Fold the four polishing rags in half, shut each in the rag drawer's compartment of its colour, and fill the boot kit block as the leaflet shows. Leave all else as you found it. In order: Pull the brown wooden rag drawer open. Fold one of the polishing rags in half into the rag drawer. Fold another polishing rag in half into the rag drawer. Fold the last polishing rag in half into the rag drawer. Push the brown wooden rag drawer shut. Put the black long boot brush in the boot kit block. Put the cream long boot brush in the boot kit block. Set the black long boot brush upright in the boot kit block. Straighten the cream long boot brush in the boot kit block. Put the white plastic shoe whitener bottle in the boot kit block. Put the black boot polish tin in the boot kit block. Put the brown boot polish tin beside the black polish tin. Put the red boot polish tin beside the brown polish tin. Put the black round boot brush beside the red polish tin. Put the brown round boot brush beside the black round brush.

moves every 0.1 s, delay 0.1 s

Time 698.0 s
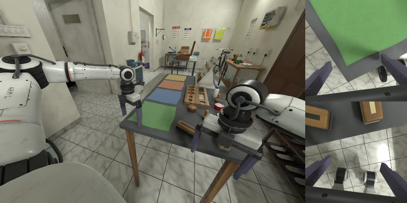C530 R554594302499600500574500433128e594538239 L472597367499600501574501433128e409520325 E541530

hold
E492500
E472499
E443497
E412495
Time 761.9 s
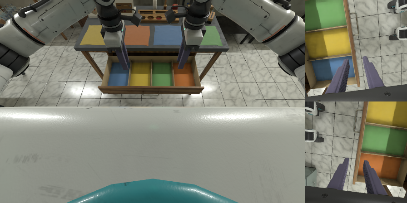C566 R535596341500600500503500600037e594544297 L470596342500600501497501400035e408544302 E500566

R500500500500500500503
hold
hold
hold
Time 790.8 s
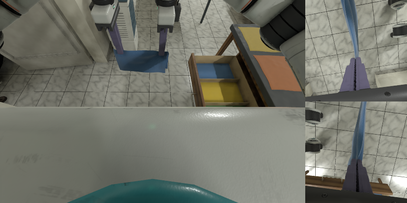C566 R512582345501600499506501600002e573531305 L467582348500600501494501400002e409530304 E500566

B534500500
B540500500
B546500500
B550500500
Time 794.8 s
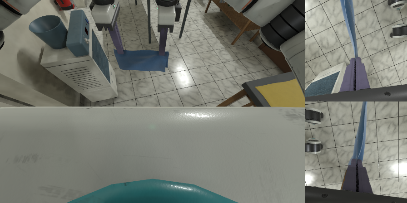C566 R513582345501600499506501600002e574531305 L467582348500600500494500400002e409530304 E500566

L501500500 B506499430
B506500427
L500500500500501500500 B506500424
R500500499500500499500 B506499421
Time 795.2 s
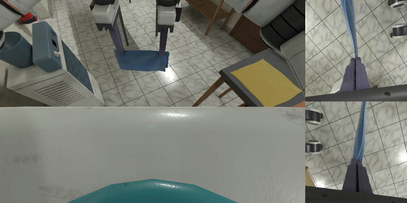C566 R513582345501600499506501600002e574531305 L468582348500600500494500400002e409530304 E500566

B506499419
B507500418
L500500500501500500500 B507500417
B507500417
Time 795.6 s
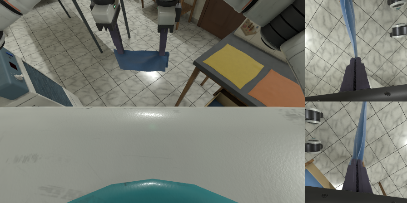C566 R513582344501600499506501600002e574531305 L468582348500600501494501400002e409530304 E500566

B506499418
B506499419
B507499420
B507500421
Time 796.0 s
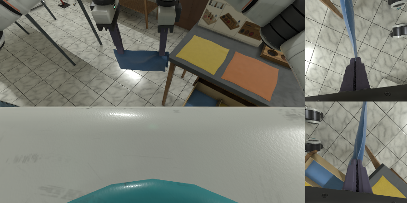C566 R513582344501600499506501600002e574531305 L468582348500600501494501400002e409530304 E500566

B506500424
B505500427
B505499431
B505499435
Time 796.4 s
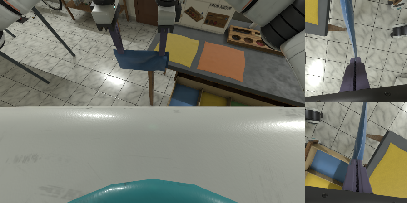C566 R513582344501600499506501600002e574531305 L468582348500600501494501400002e409530304 E500566

B505500440
L499500500 B505500444
R499499500 B504500449
B504500455
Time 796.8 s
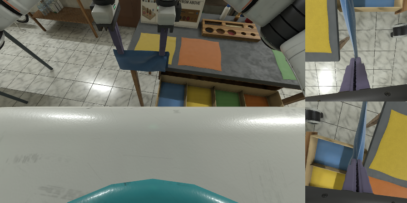C566 R513582344501600499506501600002e573531305 L467582348500600501494501400002e409530304 E500566

B503500461
R499500500 L499500500 B503500467
B502500473
B502500480
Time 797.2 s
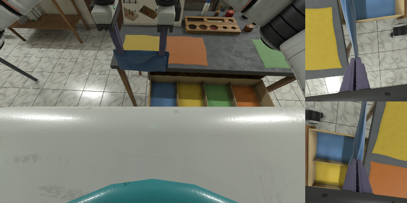C566 R513582344501600499506501600002e573531305 L467582348500600501494501400002e409530304 E500566

B501500487
R499500500 L499500500 B500500494
hold
hold
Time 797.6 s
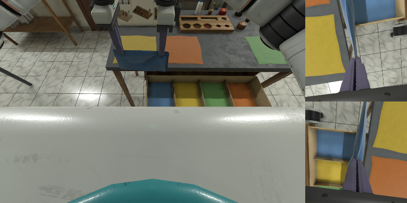C566 R512582345501600499506501600002e573531305 L467582348500600501494501400002e409530304 E500566

hold
L500500500
hold
hold
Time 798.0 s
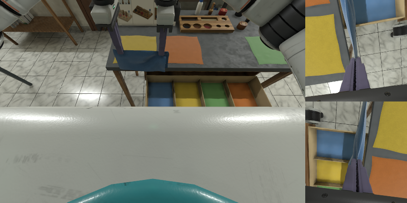C566 R512582345501600499506501600002e573531305 L467582348500600501494501400002e409530303 E500566

hold
hold
hold
hold
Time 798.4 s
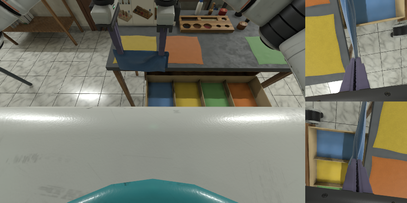C566 R512582345501600499506501600002e573531305 L467582348500600501494501400002e409530303 E500566

hold
hold
R500500500500499500500 L500500498500499500500
R500500500500498500500 L501500496500498500500
R501500499500496500500 L501500494500496500500
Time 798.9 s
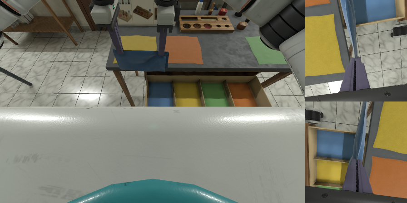C566 R512582345501600499505501600002e573531305 L467582347500600501495501400002e408530303 E500566

R501500499500495500500 L502500491500495500500
R502500499500493500500 L503500487500493500500
R502500499500491500500 L504499484499491500500
R502500499501489501500 L504499482499489499500
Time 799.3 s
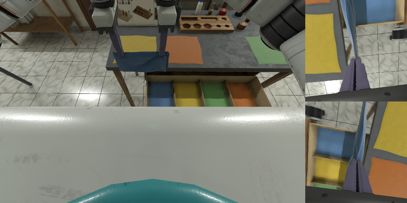C566 R513582344501600499496501600002e574531305 L468582342499600502504502400002e406531302 E500566

R501501499501488501500e504501500 L505500481500488500500e493495496
R501501499500488500500e502500500 L505500480500488500500e493489496
R501500499500488500500 L505499480499488500500e495491497
R500499499500487500500 L506500480499488500500
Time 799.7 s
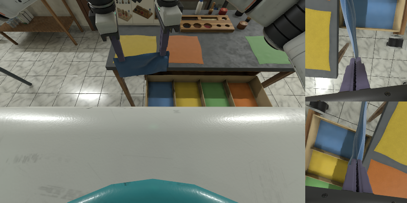C566 R514582344501600500478500598002e575530305 L470581334500600502522502403002e403528301 E500566

R500500499500487500500 L507501481499488500500
R499500499500488500500 L507500482499488499500
R499500499500488500500 L507500482500488499500
R498500499500487500500 L507501482500487500500
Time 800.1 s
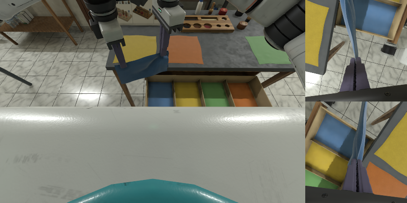C566 R514582343501600500460500592002e575531305 L473581325500600501540501408002e403528301 E500566

R498501500500487500500 L507501482499487500500
R498502500500488500500 L508502483499488500500
R497502500500488500500 L509502484500488500500
R497503499500488500500 L509503485500488500500
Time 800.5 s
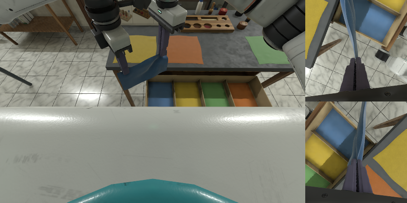C566 R513583343501600500443500582002e574531305 L476582318500600501557501418002e404528301 E500566

R497504499500488500500 L509504485499488500500
R496506499500487500500 L509506485499487500500
R495507499500487500500 L509506486500487500500
R495508499500488500500 L510507487500488500500
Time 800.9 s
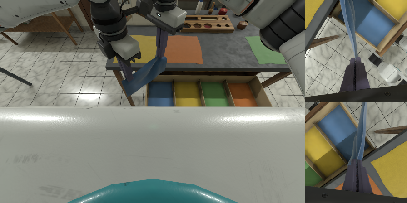C566 R511585343501600500428500569002e573532305 L480584311499600501572501430002e406529302 E500566

R495508499500488500500 L510508488500488500500
R494510500500488500500 L510509489500488499500
R493510500500488500500 L510510489499488499500
R493511499500487500500 L509511489499487500500
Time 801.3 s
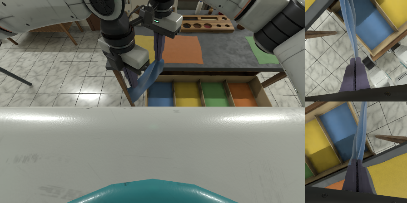C566 R508589343501600500416501555002e571534305 L484588306500600501583501445002e410531304 E500566

R494512499501487500500 L510511490500487500500
R493512499501488501500e498502500 L511512491500488500500
R492511499500488501500 L511513492500488500500
R493512499500488500500 L511513493500488500500
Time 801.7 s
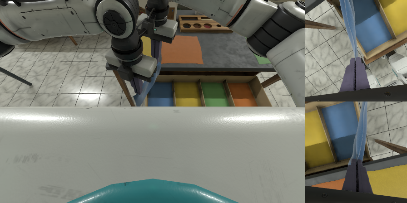C566 R505595343500600501407500538002e569537305 L489594301499600500593501462002e414534306 E500566

R492514499500488500500 L510513493500488500500
R492514499500487500500 L510513494500488499500
R492514499500488500500 L510513495500488499500
R493516499500489500500 L509516496500489500500
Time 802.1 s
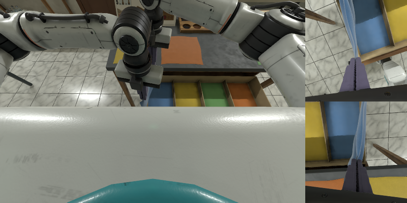C566 R502601342500600500402500519002e566540305 L493600299499600500598501480002e419537307 E500566

R493519499500491500500 L508519497500490500500
R494522499501493500500 L506521498501492500500
R496523500501494500500 L504523499500494500500
R498523500500496500500 L503523499500497499500
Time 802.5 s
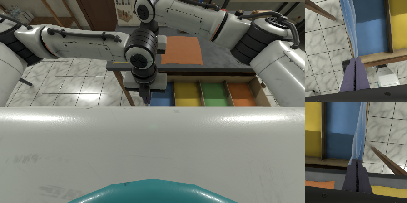C566 R499610342501600501400501507002e564544305 L496609297499600500600501494002e422543307 E500566

R499522500500498500500 L501522499500498499500
R499520500 L500519500
R500516500 L500516500
R500511500 L501512500
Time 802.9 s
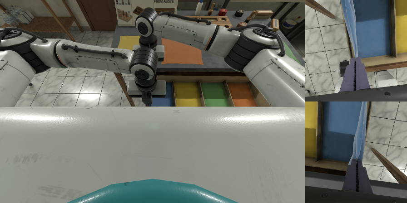C566 R498619342501600501400501504002e563549304 L497618297500600500600500497002e421548306 E500566

R500506500 L501508500
R500503500 L500503500
hold
hold
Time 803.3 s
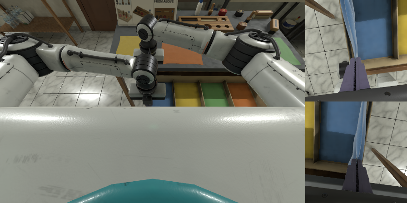C566 R498622342500600501400500504002e563549304 L497621297500600500600500497002e422549305 E500566

L500500500500500501500
hold
hold
R500501500 L500501500
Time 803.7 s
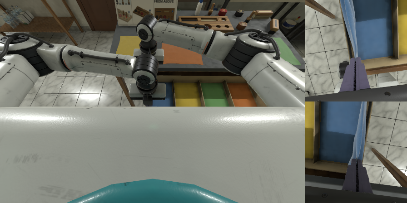C566 R498622342500600501400500504002e563549304 L497621297499600500600501496002e422549306 E500566

R501502500 L501502500
R502504500 L502505500
R502506500500499501500 L502507500
R503508500 L503508499
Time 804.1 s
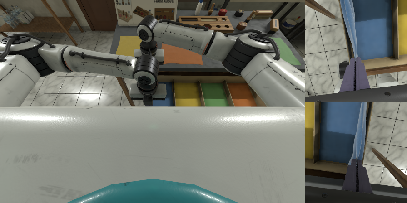C566 R499623342500600501400500504002e564550304 L497622297499600500600501496002e423550306 E500566

R504509500 L504509499
R506510500500500501500 L506511500501499501500
R508511500 L508511500
R510511500500500501500 L510511500500500501500
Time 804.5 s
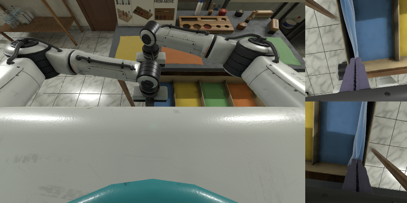C566 R501627342499600501400499503002e567553303 L500627297498600501600502497002e427553305 E500566

R510510500500500502500 L511510500500500501500
R511510500500500502500 L511509500500500502500
R510510500500500502500e513502498 L511509500500500502500
R511510500500500502500 L510510500500500502500
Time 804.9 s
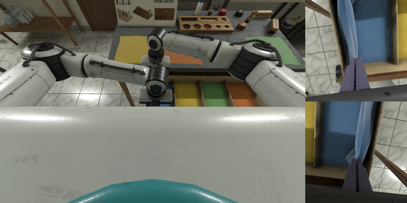C566 R506632342496600501400496503002e572555301 L504631297495600500600505497002e433555306 E500566

R511509500500500502500 L510510500
R511510500499500502500 L511510500500500501500
R511509501500500502500 L511510500500500502500
R511509500500500502500 L511510500501500502500
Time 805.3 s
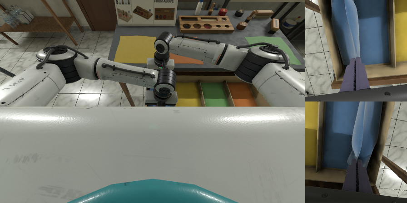C566 R510636342493600500400493503002e577556300 L509635297493600500600507497002e440557305 E500566

R511510500500500502500 L512509500501500502500
R510510500500500502500 L512509500500499502500
R511509500500499502500 L511509500
R511509500500499502500 L510509500500500501500
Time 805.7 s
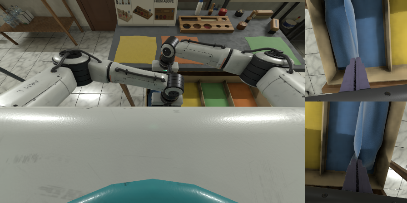C566 R515640342490600501401490503002e582559297 L514640296489599500599511498002e447560304 E500566

R511510500500500502500 L510510500500500502500
R511510500500500502500 L511510500500500502500
R511510500500500502500 L512510500501500502500
R511510500500500502500 L512510500
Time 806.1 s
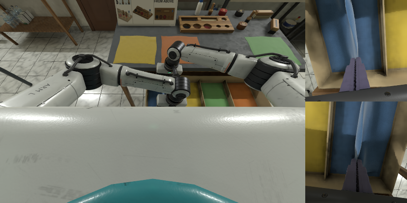C566 R520644341487599500401487503002e586561295 L519644296486599500599514497002e455562301 E500566

R511510500 L511509500500500501500
R509509500500500502500 L510508500500500502500
R508508500 L509507500
R508506500501500501500 L507506500500500501500
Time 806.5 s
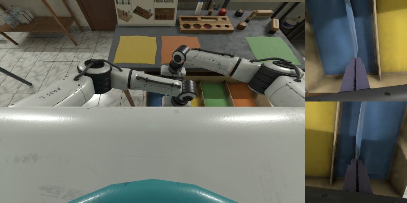C566 R525649341485599500401485503002e590563293 L523648296483599501599517497002e461564299 E500566

R506505500501500501500 L505505500
R504504500500500501500 L504504500
R502502500
R501501500 L501501500
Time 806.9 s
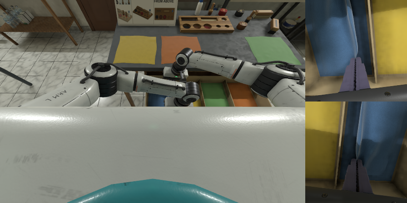C566 R527651341483599501401483503002e591563291 L526650296483599501598517497002e463565297 E500566

L500500500500500501500
L500500500
hold
hold
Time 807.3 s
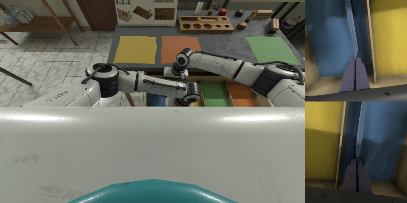C566 R527651341483599501401483503002e592563291 L526650296482598501598518497002e464565297 E500566

R500500500500500500514 L500500500500500500514
R500500500500500500513 L500500500500500500513
hold
hold
hold
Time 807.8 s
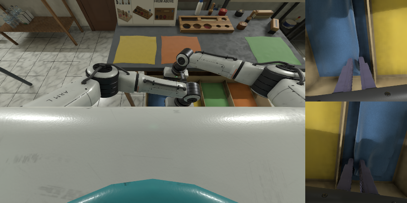C566 R527651341483599501401483503015e591563291 L526650296482598501598518497015e464565297 E500566

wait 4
R501498500 L502499500
R503496499500500500504 L504496500500500500504
R505492500 L505492499500500499500
R505488500500500499500 L505489499500501498500
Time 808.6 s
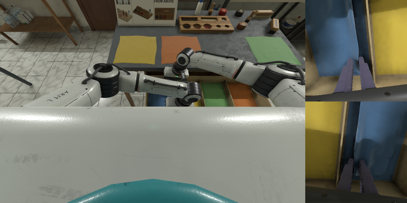C566 R528650341483599501401483503015e593562291 L527649296482598501598518497015e465564297 E500566

R504483500500501498500 L503486499500501498500
R503481500500501497504 L501482498500501497508e493490508
R500480501499501496500e498487507 L497480499500501496500
R496480501499501496504 L493480500500501496504
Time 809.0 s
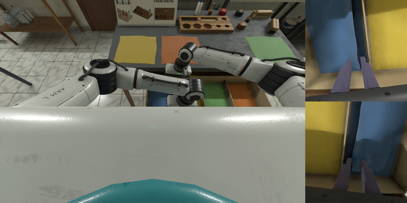C566 R530642341487599501401487504023e594558293 L528642295487599501599513496023e461560301 E500566

R493480501500502496500 L490480499500502497500
R492481501500503496505 L488481499499503497505
R492481501499503496500 L487482499499503497500
R491482501499503497504 L487482499499502497504
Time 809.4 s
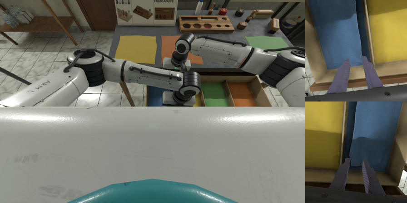C566 R527633342493600501401493507032e590553296 L523633295492600501599508492032e452556304 E500566

R492482501500503497500 L488482499500502497500
R492483500500502497503 L488483499500503497503
R493485500500502497500 L489485499499503498500
R494487500499502497500 L491488499499502498500
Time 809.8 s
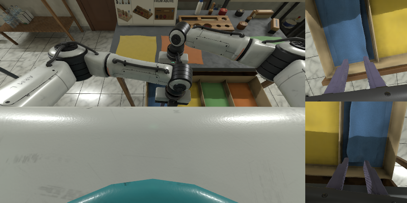C566 R523625342497600501401497511039e586550299 L518625295498600501599502488039e444554306 E500566

R497491501 L494491499
R498494501500501499500 L496495500
R499498500 L498498500500500500500
hold
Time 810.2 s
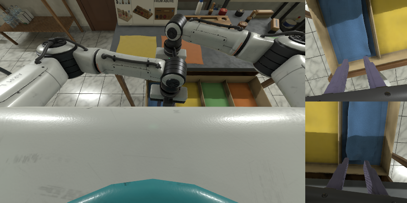C566 R522621342500600500401500514039e584549300 L515622295499600500599501487039e441552307 E500566

L500500500
hold
R500500500500500500505 L500500500500501500505
R501499500500501500500 L499499500500502500500
R502497500500502500500 L498497501500502500500
